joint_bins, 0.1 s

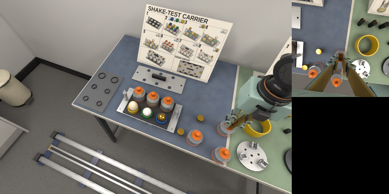R joints 40 25 125 0 30 50, 478 -379 82, 0 0 -100, -100 0 0, 15. Torso joints 59. Base. Camera 713 -27 680, 20 -47 -86, -92 -39 0

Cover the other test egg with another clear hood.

128 125 126 128 132 128 13 128 128 128 128
